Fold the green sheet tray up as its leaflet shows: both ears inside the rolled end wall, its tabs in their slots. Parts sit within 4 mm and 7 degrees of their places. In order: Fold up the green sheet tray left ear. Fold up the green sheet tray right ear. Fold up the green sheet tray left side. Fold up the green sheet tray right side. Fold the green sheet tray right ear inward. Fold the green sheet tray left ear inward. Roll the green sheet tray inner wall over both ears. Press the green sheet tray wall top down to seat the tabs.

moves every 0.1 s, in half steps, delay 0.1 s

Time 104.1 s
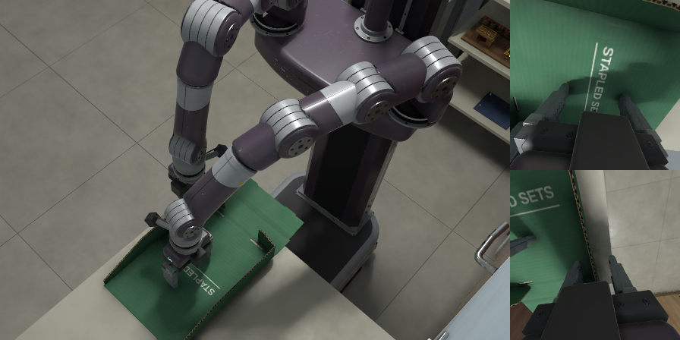C557 R478828439500600500427500568051e489704460 L478832399500600500432500426094e526732425

L501506501
L501508501
L503510500
hold
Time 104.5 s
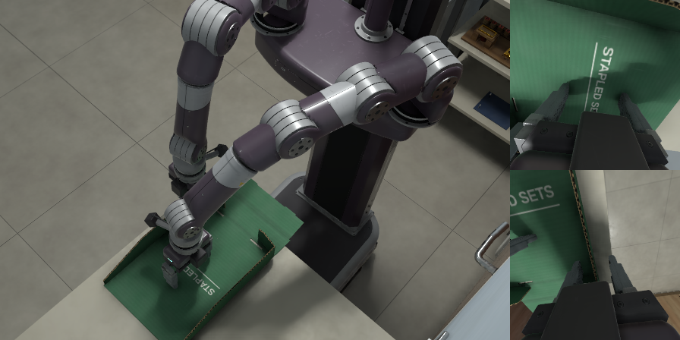C557 R478827439500600500427500568051e489704460 L478833399500600500433500426094e526733425

hold
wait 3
R499498499
hold
hold
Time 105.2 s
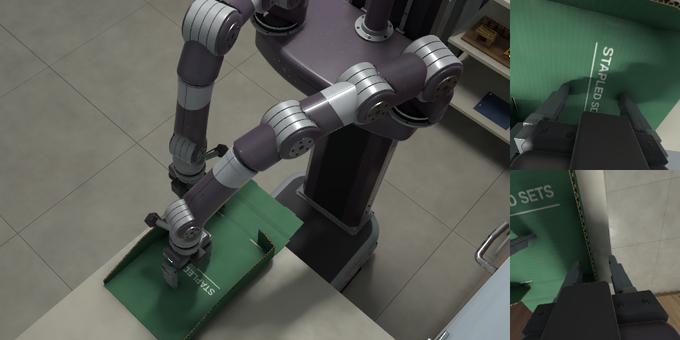C557 R478827439500600500427500568051e489705460 L478833399500600500433500426094e526734425

hold
R501462501
R501430507
R496440527
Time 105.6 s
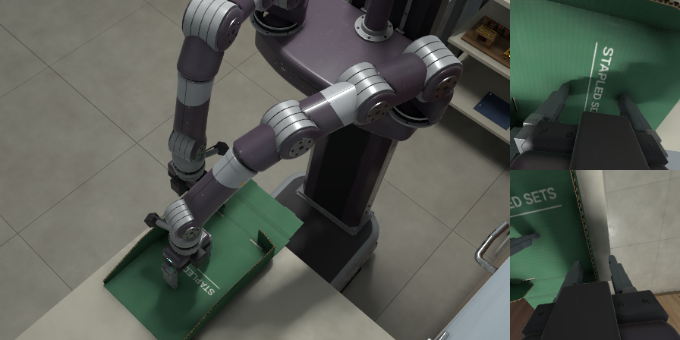C557 R477823439500600500427500568051e490702461 L478833399500600500433500426094e526734425

R489474548
R493494564 L503510503
R507500572
R527510578e489490511 Le499510499
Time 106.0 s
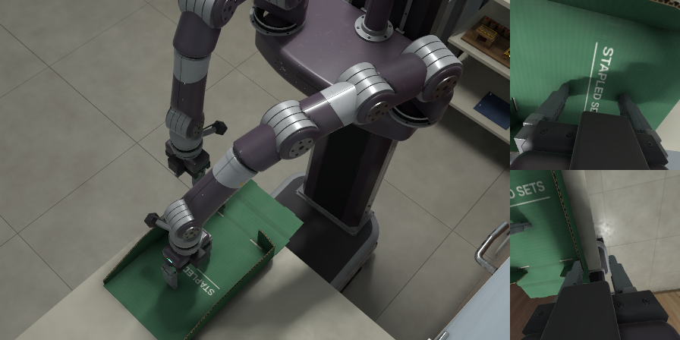C557 R477817452500600500426500568051e487693468 L478833399500600500433500426094e526734425

R542520579
R549530581
R552534578500500500500
R547534567
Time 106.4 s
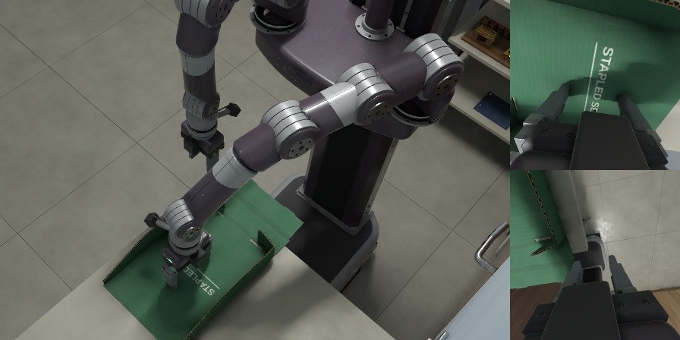C557 R486823468500600500427500568051e486696468 L478833399500600500433500426094e526734425

R538534552
R525530534
R511524517499500499500
R503522506497500497500
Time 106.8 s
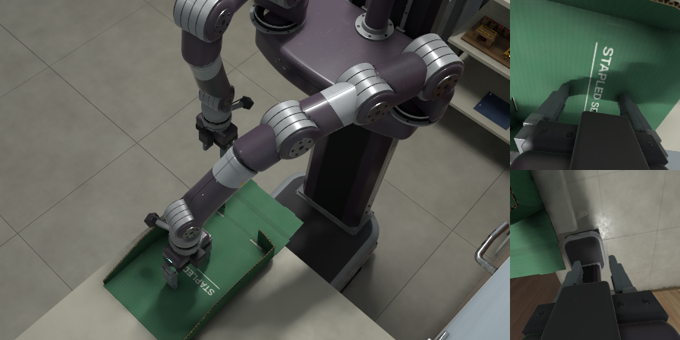C557 R491830476500600499426501568051e485704467 L478833399500600500433500426094e526734425

R500522500496502493500
R501520496493504490500
R503518497490504487500
R506520497487504484500
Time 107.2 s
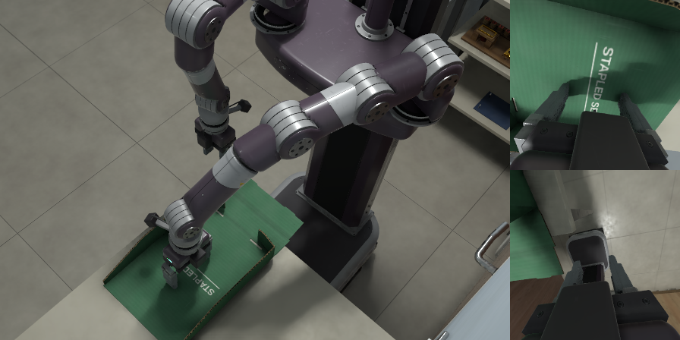C557 R492834475506600496428507569051e481707468 L478833399500600500433500426094e526734425

R503520494486506480500
R504518493484508479500
R506518494483508477500
R508518494480508475500
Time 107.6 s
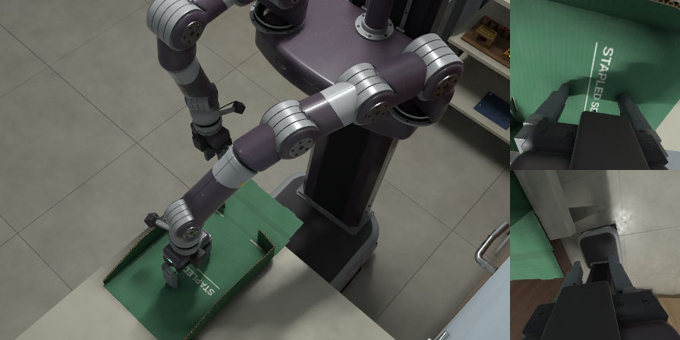C557 R492838474519597485433524571051e472713472 L478833399500600500432500426094e526734425

R508516494479508473500
R510514493477508472500
R509514492477508472500
R507514493476510470500
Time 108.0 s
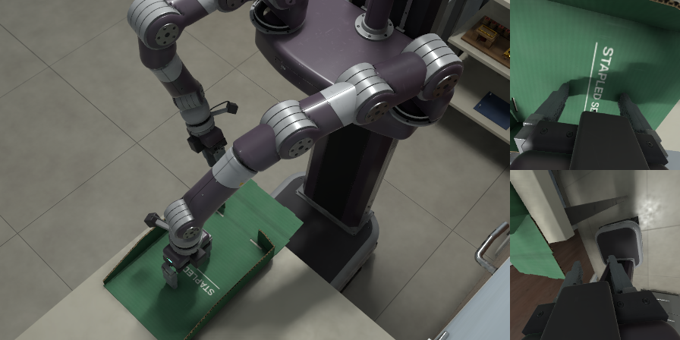C557 R494842473536588470444546569051e461722481 L478833399500600500432500426094e526734425

R507514493476510467500
R507512493476510467500
R507510493477510469500
R507508493476510470500
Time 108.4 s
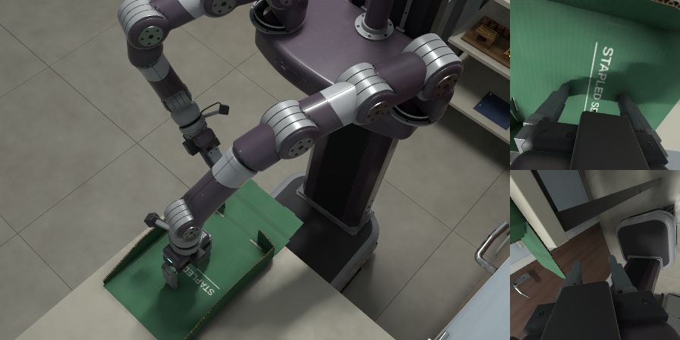C557 R495845471553569451465570562051e452737494 L478833399500600500432500426094e526734425

R508508494476510470500
R507506493476510470500
R507506493477510472500
R507504493477508472500
